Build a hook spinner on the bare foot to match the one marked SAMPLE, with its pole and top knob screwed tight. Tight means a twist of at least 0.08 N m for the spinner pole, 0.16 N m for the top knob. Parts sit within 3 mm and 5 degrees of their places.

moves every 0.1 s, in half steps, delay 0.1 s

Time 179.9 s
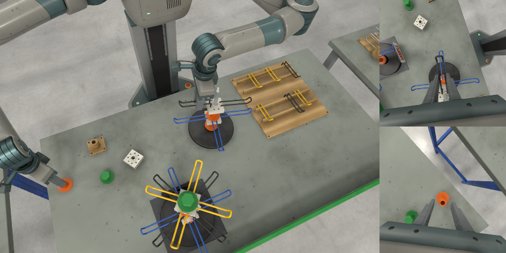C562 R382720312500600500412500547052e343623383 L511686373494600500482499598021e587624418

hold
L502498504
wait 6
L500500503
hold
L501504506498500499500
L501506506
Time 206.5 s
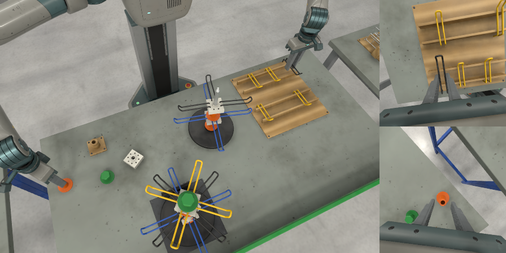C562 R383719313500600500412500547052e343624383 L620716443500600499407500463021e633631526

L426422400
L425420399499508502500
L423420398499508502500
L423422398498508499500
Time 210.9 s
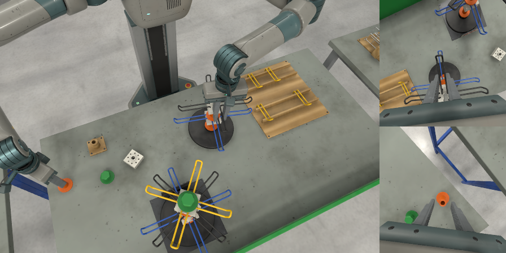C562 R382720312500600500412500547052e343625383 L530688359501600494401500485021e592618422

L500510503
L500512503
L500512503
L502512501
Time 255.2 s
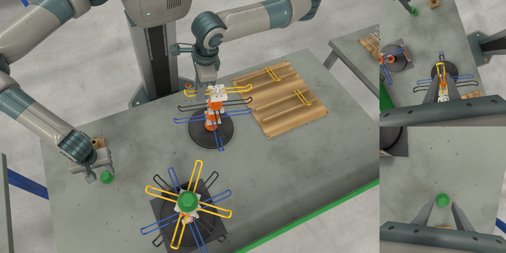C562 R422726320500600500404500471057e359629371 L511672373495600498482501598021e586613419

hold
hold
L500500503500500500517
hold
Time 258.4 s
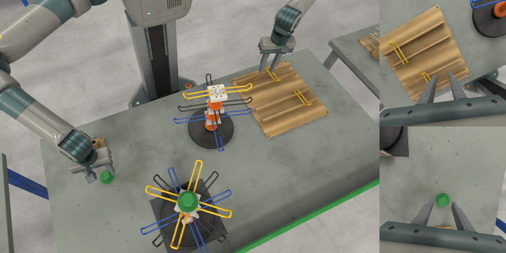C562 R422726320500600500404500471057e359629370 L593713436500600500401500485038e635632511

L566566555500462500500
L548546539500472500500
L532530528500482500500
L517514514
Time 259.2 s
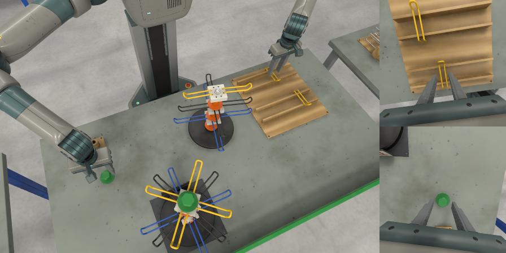C562 R422726320500600500404500471057e359629370 L605725446500600500408500461038e634634523

hold
hold
hold
L497498500
L496498499
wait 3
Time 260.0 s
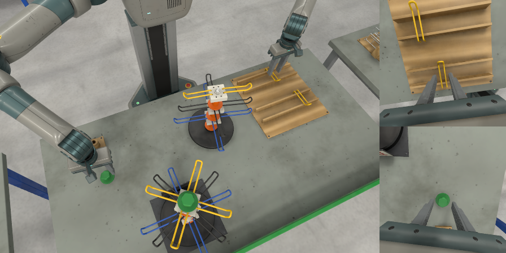C562 R422726320500600500404500471057e359629370 L605725446500600500408500461038e634634522

L499506502
L497516500
L498530499
L498538499
L500534500
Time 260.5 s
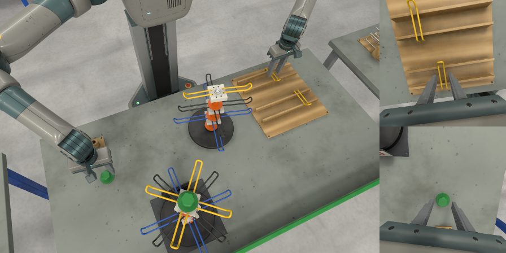C562 R422726320500600500404500471057e359629370 L605729445500600500408500461038e634635521

L498524499
L497512500
hold
hold
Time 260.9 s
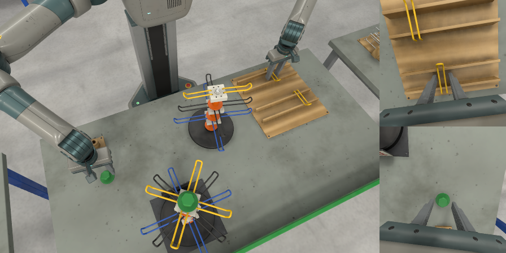C562 R422726320500600500404500471057e359629370 L605733445500600500408500461038e634636520

hold
L500498503500498500462
hold
hold
hold
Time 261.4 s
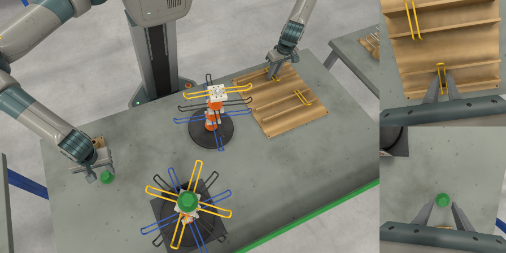C562 R422726320500600500404500471057e359629370 L605733445500600500408500461021e634636520

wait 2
L499486502
L497472500498502499500
L491450496498512499500
L480432490500524500500
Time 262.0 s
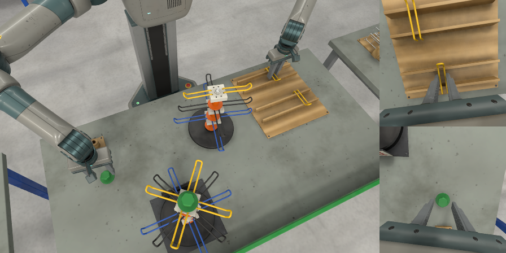C562 R422726320500600500404500471057e359629370 L605730445500600500408500461021e634635521

L464422479500546500500
L449418468500566500500e505480452
L438418460502584501500e506476433
L433418457502592501500e504474422
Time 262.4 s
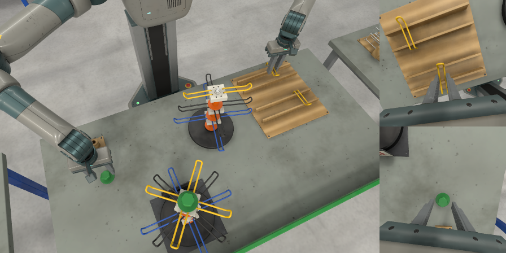C562 R422726321500600500404500471057e359629370 L598717441500600499401500490021e635632515

L430418457502594501500e502472415
L429418459500594500500
L427418458500596500500
L428418456500596500500
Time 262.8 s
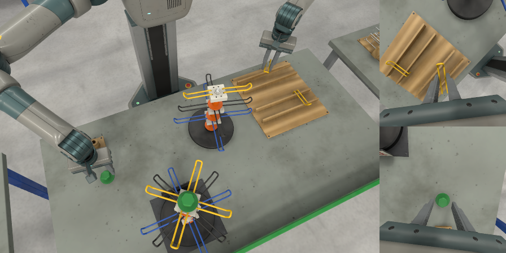C562 R422726320500600500404500471057e359630370 L586703433500600500411500545021e635627501

L428420456500596500500
L428422456500596500500e481460403
L427424455502596501500e478454403
L425428454502596501500
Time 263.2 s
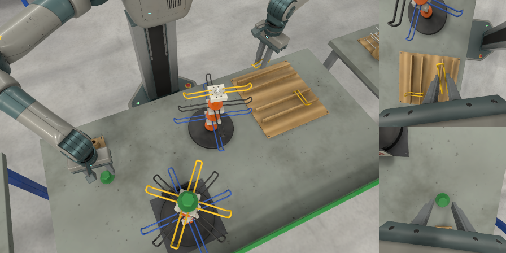C562 R422726320500600500404500471057e359629370 L574690425500600500451501587021e632620484

L422432451500594500500
L419440449500596500500
L415446447500596500500
L412452447500596500500e448472394
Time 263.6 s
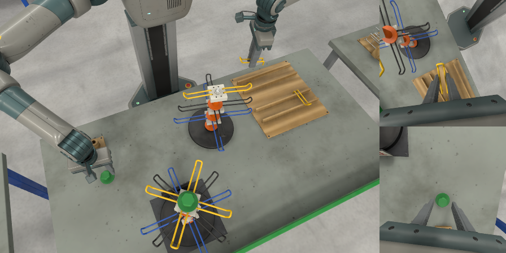C562 R422726320500600500404500471057e359629370 L561678416501600500506500600021e626614466

L411456446499594502500e443476398
L409460445499596502500e436480397
L409464442499596502500e432482402
L409466442500596500500
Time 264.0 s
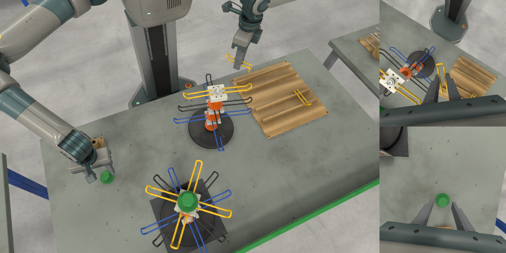C562 R422726320500600500404500471057e359629370 L545671406500600500560500580021e615610448

L408466444500594500500
L412468447499590502500
L428482456499574502500
L447496467499556502500
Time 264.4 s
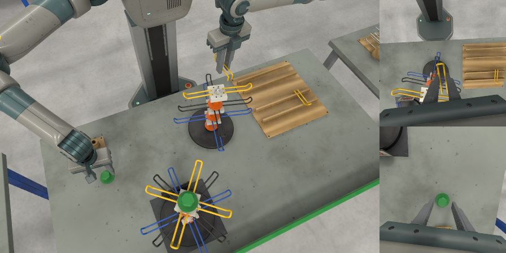C562 R422726320500600500404500471057e359629370 L529665395500600501593499536021e602608433

L470508483497532500500
L487510493
L497508500
L500504503500502500500
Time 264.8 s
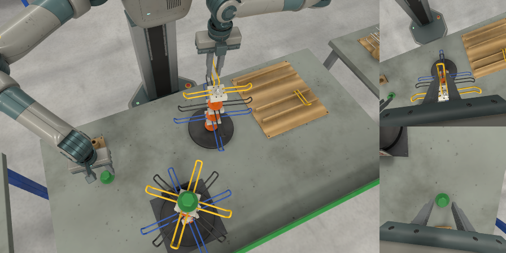C562 R422726320500600500404500471057e359629370 L524667392500600500598500518021e599610430

hold
hold
hold
hold
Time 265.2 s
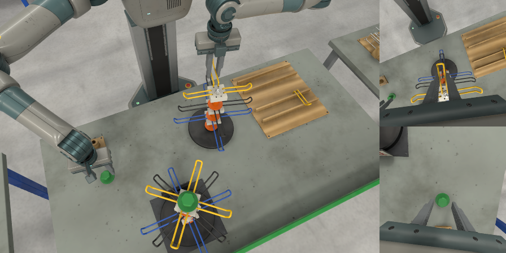C562 R422726320500600500404500471057e359629371 L524667392500600500599500517021e599610430

hold
L502498504
L504498505
L504498505
L504498505
hold
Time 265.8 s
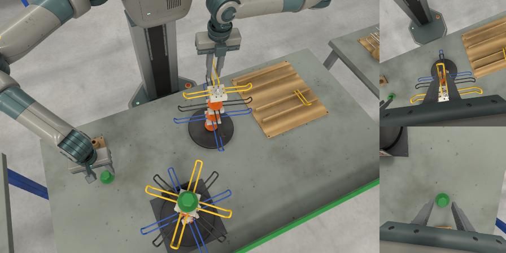C562 R422726320500600500404500471057e359629371 L524667392500600500599500517021e599610430

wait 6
L502500504
L502504504
L502508504
L502512504
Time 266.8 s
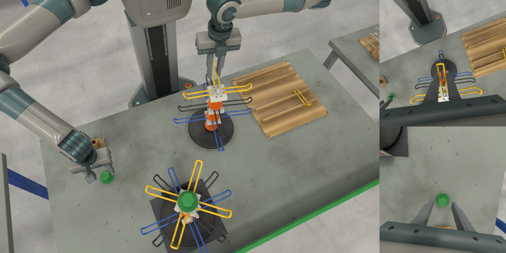C562 R422726320500600500404500471057e359629371 L524668392500600500599500517021e600611430

L500512503
L500512503
L500512503
L502512504
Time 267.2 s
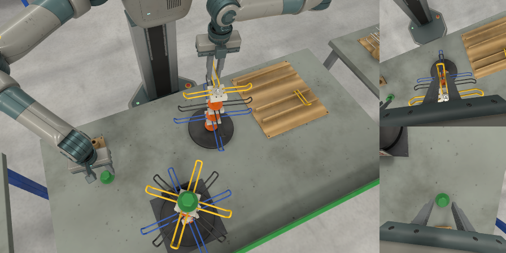C562 R422726320500600500404500471057e359629371 L524670392500600500599500517021e600612430

L502512504
L502512504
L500512503
L500508503
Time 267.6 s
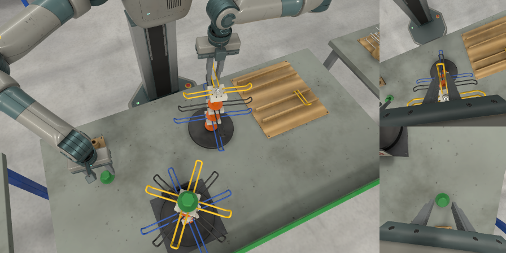C562 R422726320500600500404500471057e359629371 L525672392500600500599500517021e600614430

hold
hold
hold
L500500503500500500517
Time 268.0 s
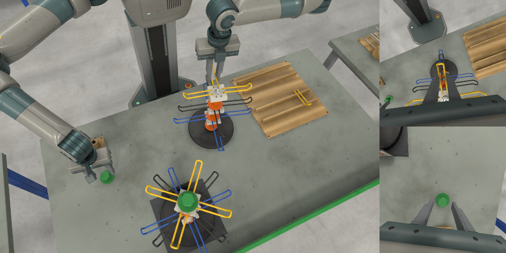C562 R422726320500600500404500471057e359629371 L524673392500600500599500517021e600614430

hold
hold
hold
L502496504
L502484504
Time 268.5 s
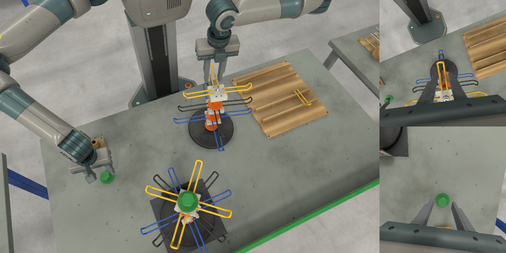C562 R422726320500600500404500471057e359629370 L524673392500600500599500517038e600614430

L505470503500496500500e498474503
L521450505500484500500e508462516
L545438510500468500500e524462532
L576438518500444500500e546466555
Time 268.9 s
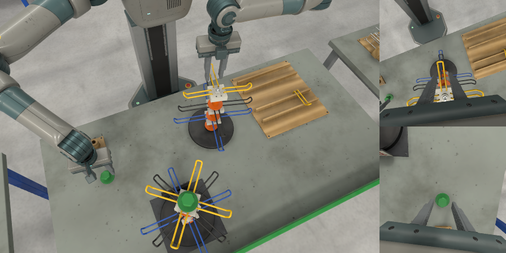C562 R422726320500600500404500471057e359629370 L526668392501600500597499522038e602609432

L602450522500424500500e562476574
L619470524500410500500e569484586
L623490524500404500500e568494591
L619510524500402500500
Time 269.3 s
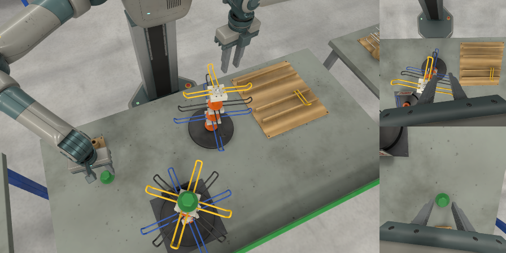C562 R422726320500600500404500471057e359629370 L544660396500600500578500563038e613605447

L614528523500400500500
L612550522500402500500
L611566520500402500500
L610580522500402500500
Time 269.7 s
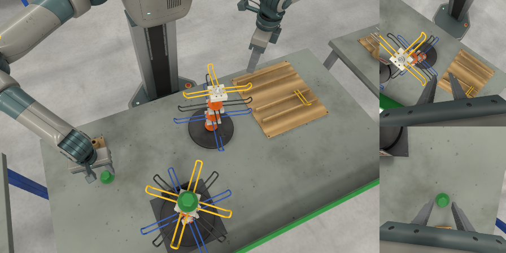C562 R422726320500600500404500471057e359629370 L563666399500600500529500596038e623610462

L607584523501402498500e540544575
L607588523500402497500e533544571
L605588521500402497500e528544567
L605590521498402499500e523542564
